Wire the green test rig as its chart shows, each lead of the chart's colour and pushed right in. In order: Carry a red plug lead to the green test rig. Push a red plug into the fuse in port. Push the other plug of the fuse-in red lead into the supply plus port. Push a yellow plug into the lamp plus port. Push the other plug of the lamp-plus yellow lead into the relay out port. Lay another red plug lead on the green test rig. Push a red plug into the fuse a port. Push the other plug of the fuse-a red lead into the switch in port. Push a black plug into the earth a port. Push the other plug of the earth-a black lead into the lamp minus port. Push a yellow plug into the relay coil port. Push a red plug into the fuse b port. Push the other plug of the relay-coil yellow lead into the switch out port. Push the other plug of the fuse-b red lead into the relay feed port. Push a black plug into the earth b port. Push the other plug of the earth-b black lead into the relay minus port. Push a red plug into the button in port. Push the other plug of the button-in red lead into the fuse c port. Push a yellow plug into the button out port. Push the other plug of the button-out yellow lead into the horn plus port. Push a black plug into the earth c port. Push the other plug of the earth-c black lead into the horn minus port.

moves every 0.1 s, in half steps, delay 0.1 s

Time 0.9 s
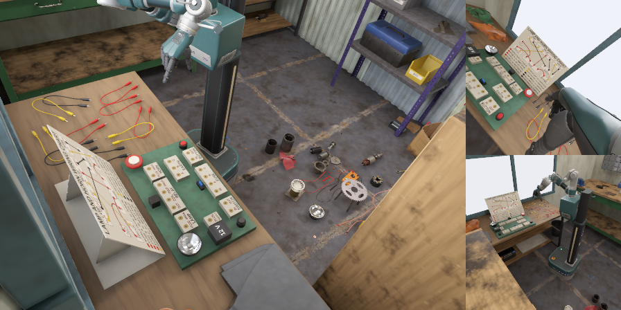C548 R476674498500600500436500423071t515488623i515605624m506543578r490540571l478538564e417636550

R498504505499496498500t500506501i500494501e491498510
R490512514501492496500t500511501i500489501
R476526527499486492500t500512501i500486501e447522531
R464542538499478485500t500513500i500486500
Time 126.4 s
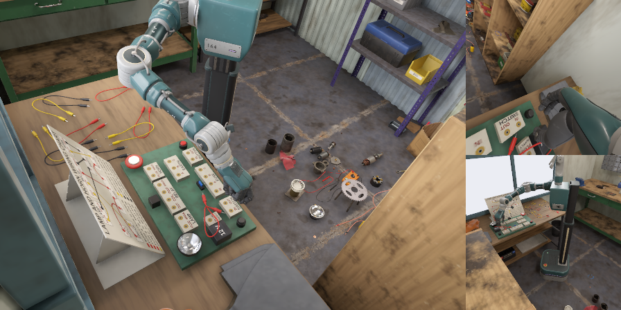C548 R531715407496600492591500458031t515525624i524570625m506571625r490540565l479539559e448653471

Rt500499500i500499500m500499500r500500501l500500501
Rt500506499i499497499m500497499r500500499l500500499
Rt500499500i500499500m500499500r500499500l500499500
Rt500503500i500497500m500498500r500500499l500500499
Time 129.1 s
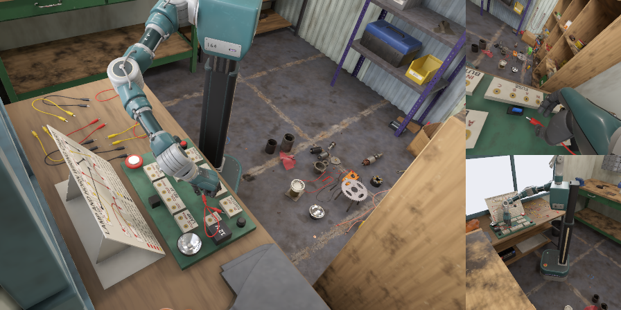C548 R508736421500600500597500523021t515529624i524565625m506565625r490540566l479539559e441669478

R503504501
hold
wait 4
R502498499
hold
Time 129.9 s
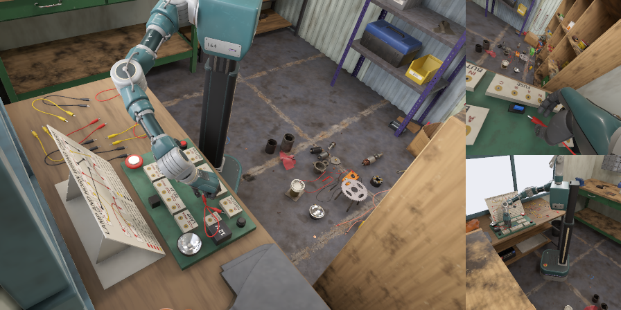C548 R508737421500600500597500524021t515529624i524565625m506565625r490540566l479539559e442669477

hold
hold
R503506503
R504514505498498501500
R504518505
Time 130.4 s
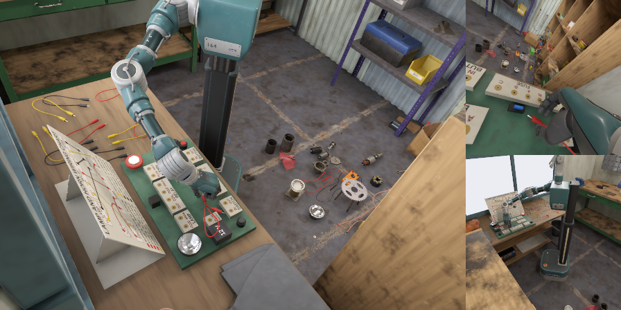C548 R508738421500600500597500525021t515529624i524565625m506565625r490540566l479539559e442670478

R502516506498498501500
R501510504
hold
hold
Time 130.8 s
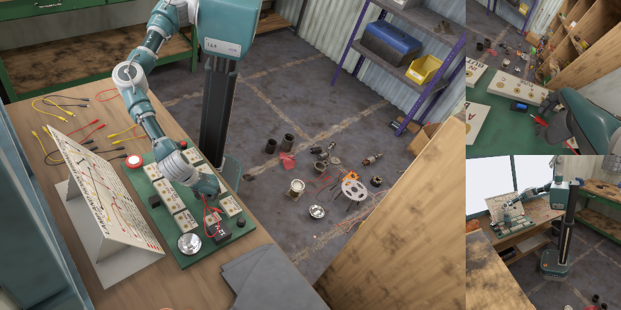C548 R508740422500600499597500526021t515529624i524565625m506565625r490540566l479539559e443671478

hold
R503500501
R503502501
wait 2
R501500502
R501502502
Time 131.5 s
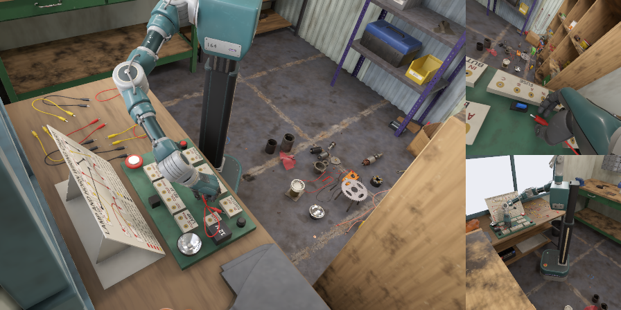C548 R508741421500600499597500526021t515529624i524565625m506564625r490540566l479539559e443671478

hold
R501502502
R503502501
R503504501
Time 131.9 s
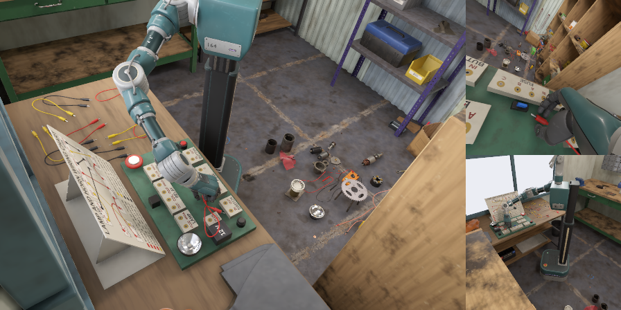C548 R508741421500600499597500526021t515529624i524565625m506564625r490540566l479539559e443671478

Rm501501501
R503502503
hold
R503502503
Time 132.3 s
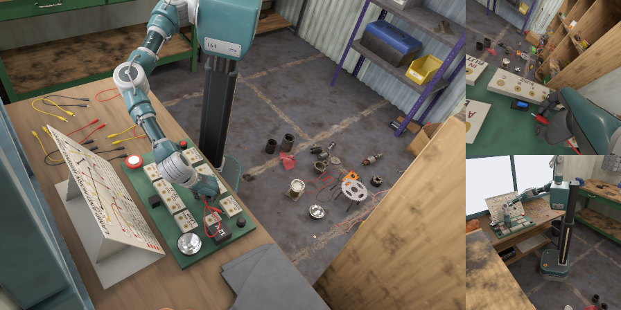C548 R508742421500600499597500526020t515529624i524565625m507564625r490540566l479539559e443672478

hold
R504504505m500502500
hold
R503500501
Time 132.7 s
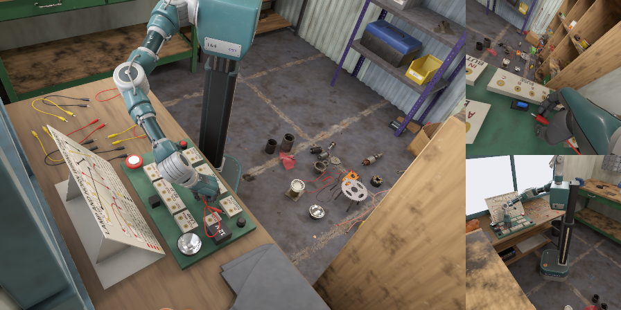C548 R508742421500600499597500525020t515528624i523564625m507563625r490540566l479539559e443672478

R503500503i501500500m500503501
R503500503m500504501
hold
hold
hold
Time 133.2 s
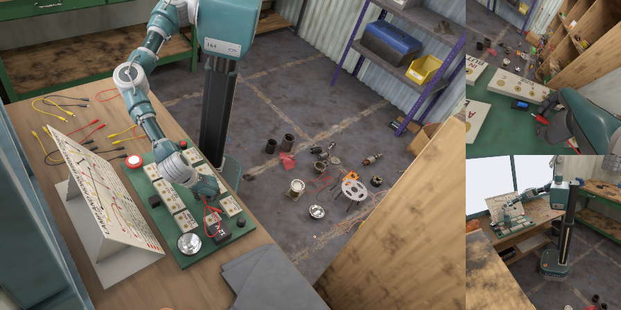C548 R508742421500600499597500526020t515529624i524564625m506564625r490540566l479539559e443672478

Rt500502500i499498500m500500501
Rt500504500i499496500m500496500
Ri500495500
R501500504t500504500i500495500m500495500
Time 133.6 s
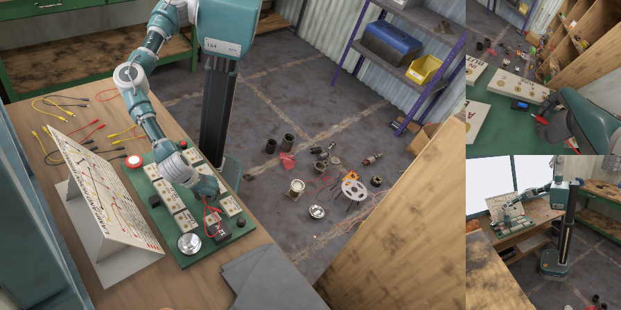C548 R508742421500600499597500526016t515531624i523562625m506562625r490540566l479539559e443672478

Rt500504500i500495500m500495500
R501500502t500504500i500495500m500495500
Rt501500500i500495500m500497500
Rt501504499i499499499m500499499r500500499
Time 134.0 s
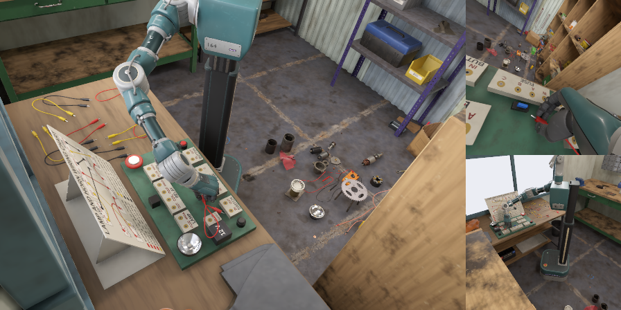C548 R508742422500600499597500526009t515533625i524556626m506557626r490540566l479539559e443672478

Rt501509497i499498498m500497498r500500497l500500498
Rt501514496i499497498m499496497
Rt501512496i499496498r500500497l501500497
Ri499495499m500495498r500500497
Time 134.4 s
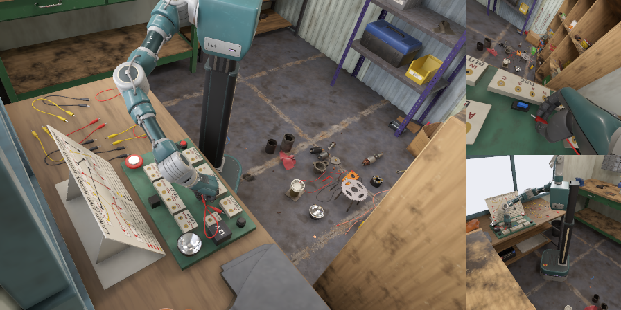C548 R508742422500600499597500526007t515534624i524557625m506557625r490540563l478539557e443672478

Rt502517494i498491497m500492496l501501498
R504498501t502518494i498490497m500491496r500500497l500500498
Rl500500498
Rt502519493r500500497l500500498
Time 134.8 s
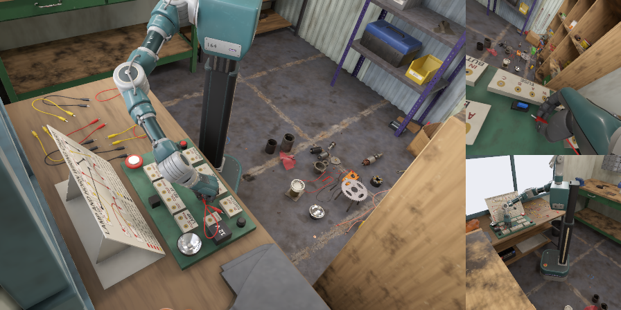C548 R508742422500600499597500526006t515535624i523556625m507556625r491540560l479540555e443672478

Rl500501498
hold
Rr499501498l500501498
hold
hold
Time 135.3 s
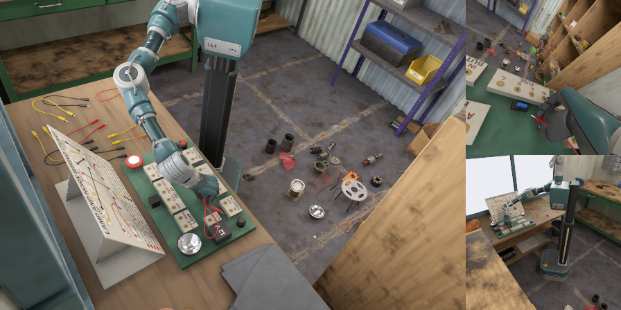C548 R508742421500600499597500526006t515535624i523556625m507557625r490541557l479541552e443672478

R501494502r500502499l500501500
R501486502
R501472504500510500500
R501464504502520499500
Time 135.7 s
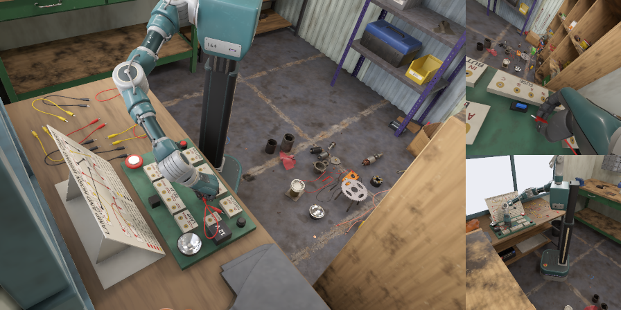C548 R508739421500600499597500524006t515535624i523556625m507557625r490543556l478542551e442671478

R503466508502526499500
R507472508500530500500
R510482511498532501500
R511490515498532501500
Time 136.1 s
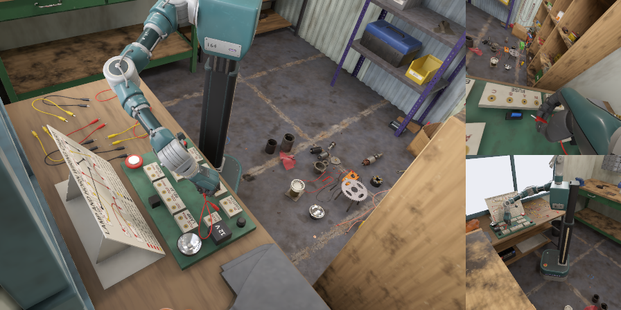C548 R509733423500600500600500503006t515535624i523556625m507557625r490543556l478542551e434668480

R513498521498532501500e470486510
R515498526498532501500
R519496531496532501500
R520496533496532501500
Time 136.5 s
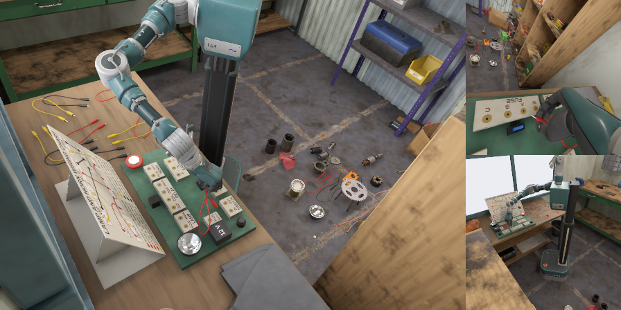C548 R511733427499600498598501480006t515535624i523556625m507557625r490543556l478542551e428664482

R522496535497530499500
R525498536497532499500
R527500537498532501500
R527500537498532501500
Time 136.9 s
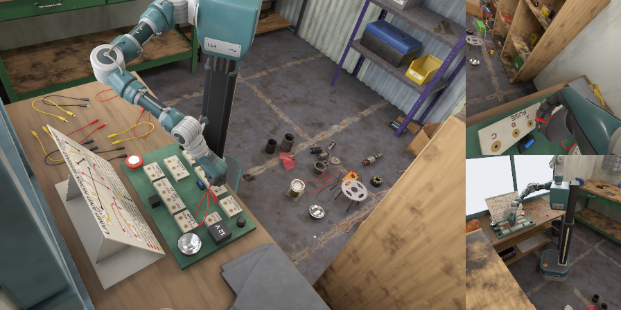C548 R516732434498600496591500459006t515535624i523556625m507557625r490543556l478542551e425662483

R527500537498532501500
R526500538498532501500e506522504
R531502540499530503500
R533506542499528503500
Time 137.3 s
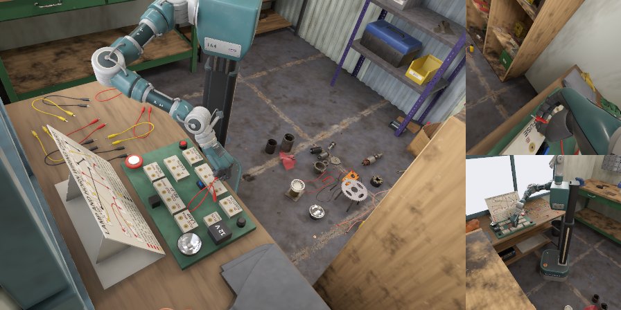C548 R520732441497600496582500442006t515535624i523556625m507557625r490543556l478542551e426665484

R536508545499528503500t501518494i499491496
R534508543497528503500
R531510540497526503500
R527514531496526501500
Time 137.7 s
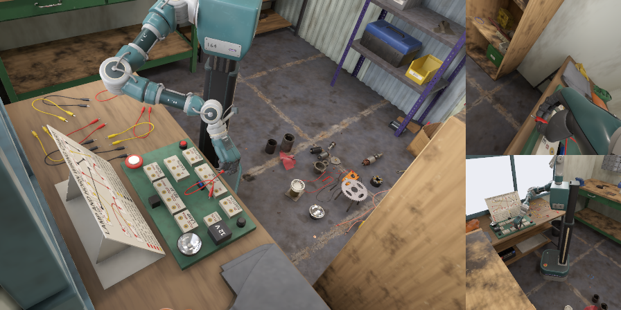C548 R527734449495600495569500427006t514535624i524555625m507557625r490543556l478542551e430673485

R519518519498520501500
R510524509498512501500
R503532503501506502500
R501540502e506514506
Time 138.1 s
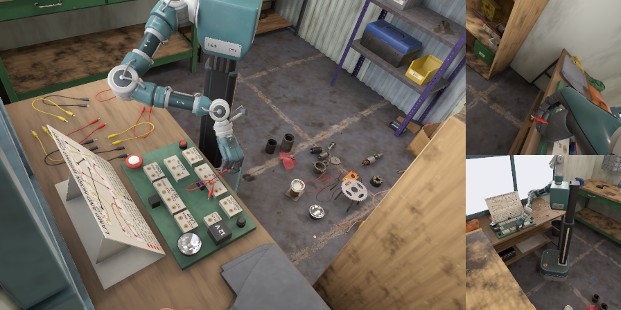C548 R530739453493600495559500419006t514535624i524555625m507557625r490543556l478542551e436682486

R502534499
R502524499
hold
R501504502
